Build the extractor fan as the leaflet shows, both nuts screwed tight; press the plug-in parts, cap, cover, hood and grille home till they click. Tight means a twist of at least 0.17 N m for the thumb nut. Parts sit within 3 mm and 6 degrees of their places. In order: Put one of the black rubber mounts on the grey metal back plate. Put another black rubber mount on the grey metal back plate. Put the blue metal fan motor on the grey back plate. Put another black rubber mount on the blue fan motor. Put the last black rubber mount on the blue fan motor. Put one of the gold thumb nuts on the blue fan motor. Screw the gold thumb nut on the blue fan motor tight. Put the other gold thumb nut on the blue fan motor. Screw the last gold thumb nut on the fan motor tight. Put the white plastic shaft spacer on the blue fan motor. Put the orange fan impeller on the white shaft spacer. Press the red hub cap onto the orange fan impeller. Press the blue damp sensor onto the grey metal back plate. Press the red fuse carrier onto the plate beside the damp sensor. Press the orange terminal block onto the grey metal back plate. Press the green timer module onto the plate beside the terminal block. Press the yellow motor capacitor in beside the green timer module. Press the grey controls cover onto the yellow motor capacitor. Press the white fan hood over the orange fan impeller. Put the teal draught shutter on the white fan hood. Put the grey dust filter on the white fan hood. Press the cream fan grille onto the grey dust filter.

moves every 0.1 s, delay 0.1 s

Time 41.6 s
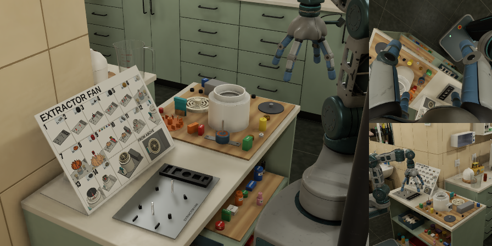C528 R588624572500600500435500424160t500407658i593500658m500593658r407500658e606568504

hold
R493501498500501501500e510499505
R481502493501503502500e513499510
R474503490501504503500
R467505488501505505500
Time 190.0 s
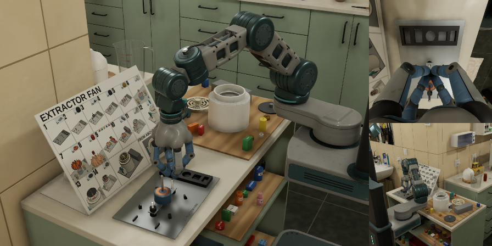C528 R490677514500600500532500405012t500485657i515500657m500516657r484500657e545591556

R498507501
R498507500
R499504500
hold
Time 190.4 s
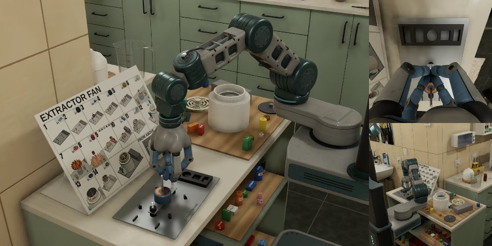C528 R489680514500600500532500405012t500485657i515500657m500516657r484500657e544592555

hold
R500500501
R501501501500501500500
R501501502
R501501502
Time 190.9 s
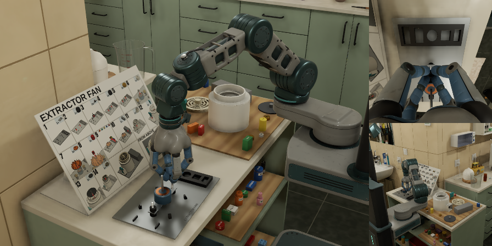C528 R489680514500600500531500405012t500485657i515500657m500516657r484500657e544592555

R501501501
R501501500
R501502500
hold
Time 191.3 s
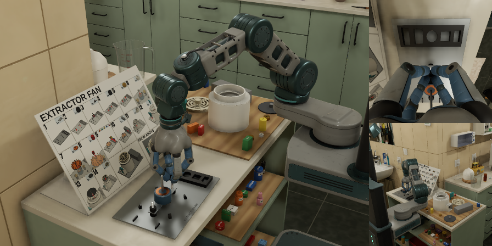C528 R490681515500600500531500405012t500485657i515500657m500516657r484500657e545592555

R500502500
R500503500
R500500500
hold
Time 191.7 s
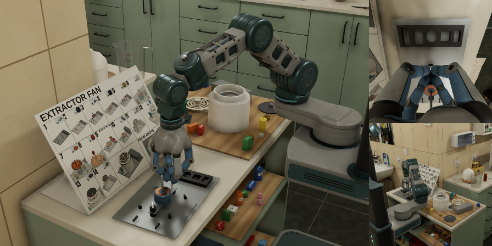C528 R490681515499600500531500405012t500485657i515500657m500516657r485500657e545592555

hold
hold
hold
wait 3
R499499500
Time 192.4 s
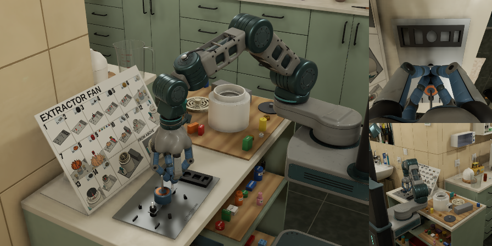C528 R490681515500600500531500405012t500485657i515500657m500516657r485500657e545592555

hold
R499500500
hold
R499501500
R500502500
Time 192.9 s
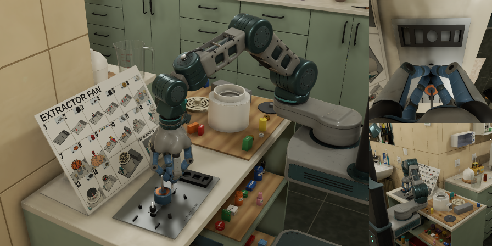C528 R489681515500600500531500405012t500485657i515500657m500516657r485500657e544592555

R500502500
R500503500
hold
R500500500
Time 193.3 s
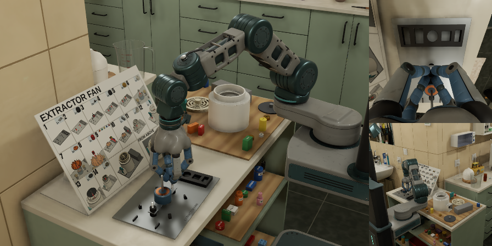C528 R489681515499600500531500405012t500485657i515500657m500516657r485500657e544592555

hold
hold
hold
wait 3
R500502500
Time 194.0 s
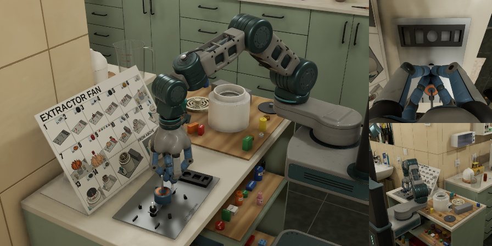C528 R489681515500600500531500405012t500485657i515500657m500516657r485500657e544592555

hold
R500502500
R500503500
hold
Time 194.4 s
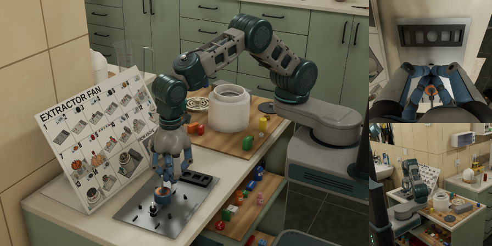C528 R489681515499600500531500405012t500485657i515500657m500516657r485500657e544592555

R500501500
R501501500
hold
R500500500
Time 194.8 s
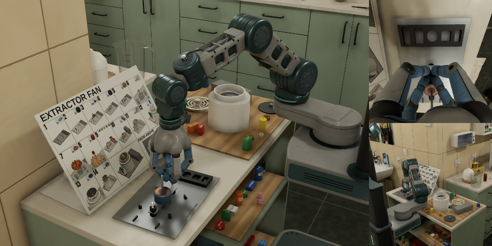C528 R489681515499600500531500405012t500485657i515500657m500516657r484500657e544592555

R499500499
hold
R499499500t500509495i485501491m499487493r515501491
R499500501
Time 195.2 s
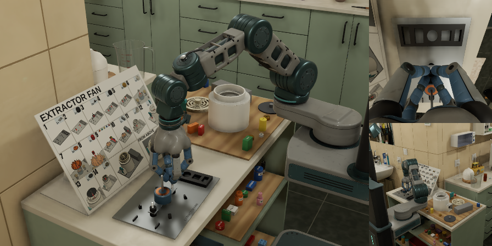C528 R489681514500600500531500405012t500485657i515500657m500516657r485500657e544592555

R500501501
R500502501
R500503500
R500503500
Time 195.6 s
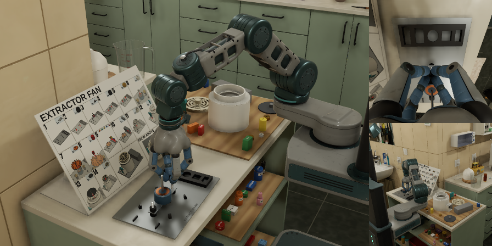C528 R489681515499600500531500405012t500486657i515500657m500516657r484500657e544592555

R501503501
R501504501t500508496i485501492r515501492
hold
R500503500
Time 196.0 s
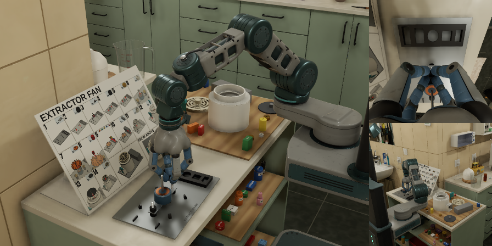C528 R489681515499600500531500405012t500485657i515500657m500516656r484500657e544592555

hold
hold
hold
R501503501
R502503502
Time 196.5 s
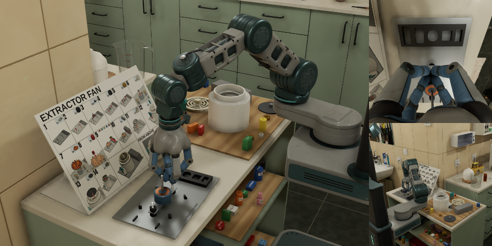C528 R489681515499600500531500405012t500485657i515500657m500516656r484500657e544593555

R503502501
R503501500i486501493m499487494r515501492
R503502501
R502501500
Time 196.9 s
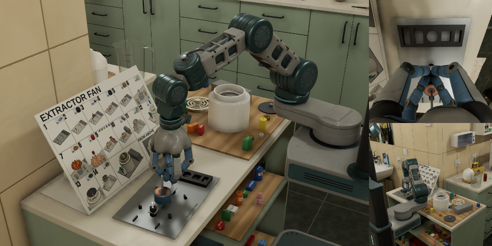C528 R490681515499600500531500405012t500485657i515500657m500516657r484500657e545592556

R502500498
R501500498
R499500498
R498499499
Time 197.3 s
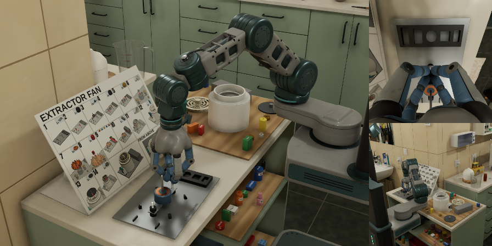C528 R490681514499600500531500405012t500485657i515500657m500516657r484500657e545592555

R498501499i485501492m499486493r515501492
R499502500
R500503500
R500503501
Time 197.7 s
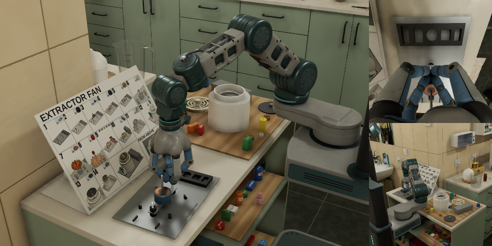C528 R489681514500600500531500405012t500485657i515500657m500516657r484500657e544592555

R500503501
R500503500
R500503500
R500503500
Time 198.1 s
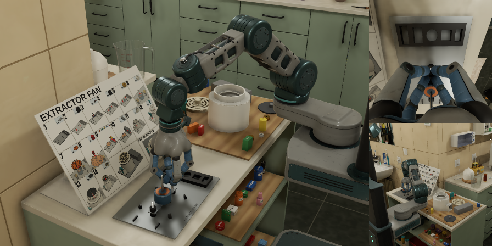C528 R489683514500600500531500405012t500485657i515500657m500516657r484500657e544593555

R500502500
R500502500
R500503500
R500503500
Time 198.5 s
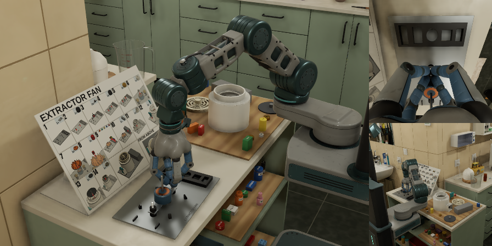C528 R489684514500600500531500405012t500485657i515500657m500516657r484500657e544593554

R500503500
R500503500
R500503500
R500503500
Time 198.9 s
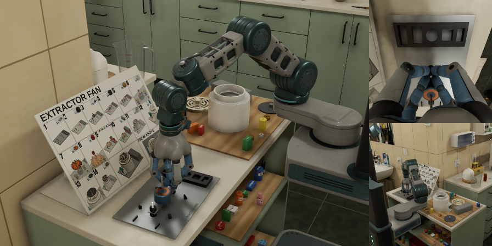C528 R489685514500600500531500405012t500485657i515500657m500516657r484500657e543594554

R500503500
R500503501
R500503501
R500503500i485501493m499486493r515501493
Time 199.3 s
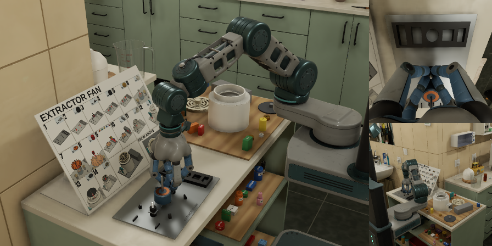C528 R489687514500600500531500405012t500485657i515500657m500516657r484500657e543594554

R500503500i485501493m499486493r515501493
R500503500i485501493m499486493r515501493
R500503500i485501492m499486493r515501492
R500503500
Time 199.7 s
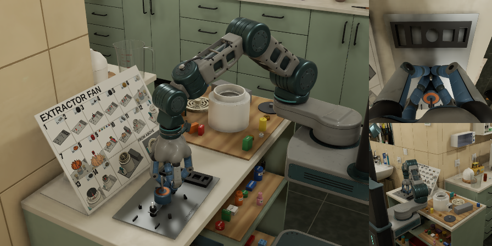C528 R489688514499600500531500405012t500485657i515500657m500516657r485500657e543595554

R500504500
Ri485501492m499486493r515501492
Ri485501492m499486493r515501493
R500504501500500500500i485501492m499486493r515501493
R500503501499500500500i485501492m499486493r515501493
Ri484501491m499486493r515501492
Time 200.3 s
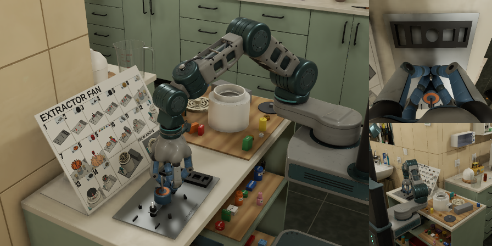C528 R489688514499600499531500405012t500485657i515500657m500516657r485500657e543594554

R500500500i484501491m499486493r515501492
Ri484501491m499486493r514501492
Ri485501492m499486493r515501492
Ri485501492m499486493r515501492
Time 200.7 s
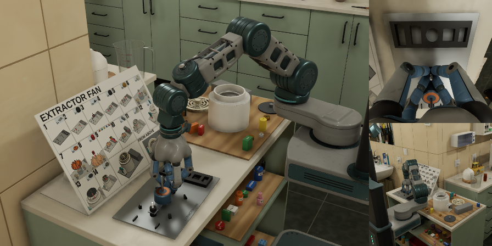C528 R489688514499600499531499405012t500485657i515500657m500516657r485500657e543594555

Ri485501492m499486493r515501492
Rt500507497i487501493m499488494r513501494
Rt500503499i494500498m500495498r505500498
Rt500499500i501500500m500501500r499500500
Rt500497500i503500500m500503500r497500500
Rt500495500i505500500m500504500r495500500
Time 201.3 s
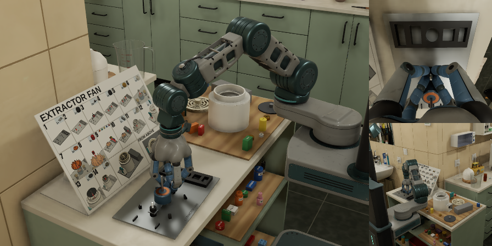C528 R489688514499600499531499405014t500484657i516500658m500517657r484500657e543594555

Rt500490500i510500500m500509500r491500500
Rt500492500i508500500r490500500
Rm500508500r494500500
Rm500502500r498500500
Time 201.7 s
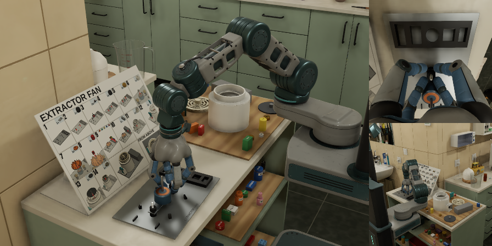C528 R489688514499600499531499405030t500475657i524500658m500525657r476500657e543594555

hold
Rm500498500
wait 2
R500495500
R500489500
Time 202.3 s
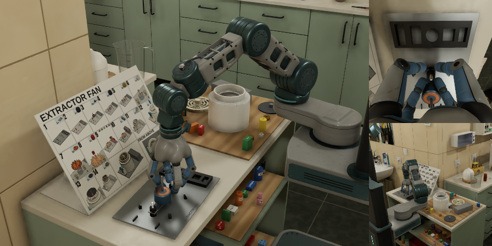C528 R489688514499600499531499405033t500474657i526500658m500526657r474500657e543594555

R500486500501500500500
R500487500
R500487500
R500486501500499499500
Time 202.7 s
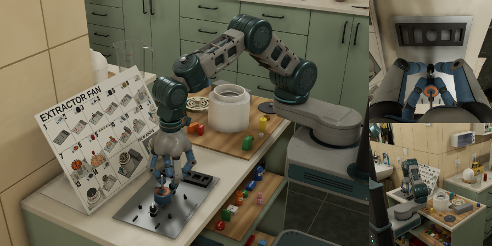C528 R489682514499600500531500405033t500474657i526500658m500526657r474500657e544592555

R502481503
R504474505500500500500
R506471506
R508472508501501500500
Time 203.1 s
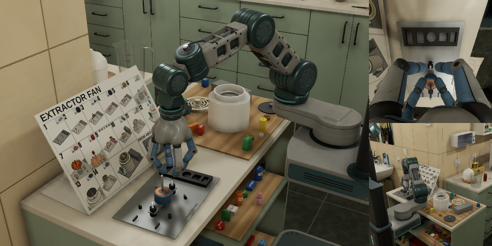C528 R491673515499600499532500405033t500474657i526500658m500526657r474500657e546589557

R515481516501506500500
R523489525500512500500
R527493530500514500500
R528494529500515499500
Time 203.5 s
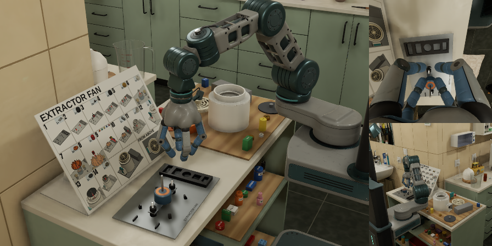C528 R498665524499600500520500402033t500474657i526500658m500526657r474500657e554583563

R528494528500515499500
R528493530500515499500
R528493530500515499500
R528493530500515499500
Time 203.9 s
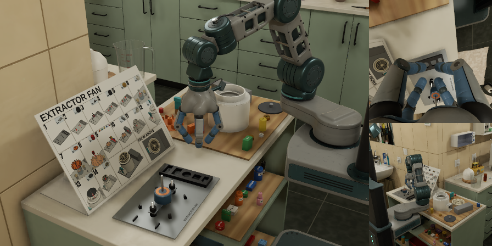C528 R510663536499600500498500400033t500474657i526500658m500526657r474500657e566577574

R528493530500514499500
R528493530500514499500
R528495530500513499500
R528497530500512499500
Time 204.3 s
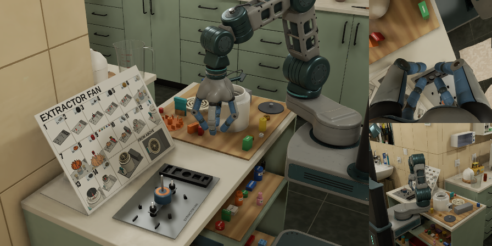C528 R522660549499600499476499403033t500474657i526500658m500526657r474500657e579572584

R528498529500511499500
R527498529501511499500
R526499529501511499500
R527499530500511500500
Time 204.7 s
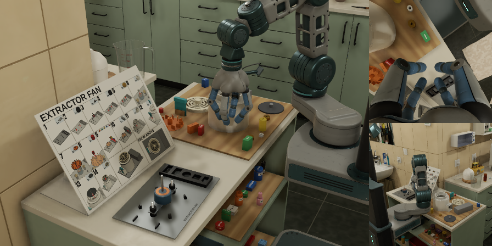C528 R534659562499600500460500408033t500474657i526500658m500526657r474500657e593570592

R527499530500511500500
R527498530500511499500
R527499530500511499500
R526500529500510499500
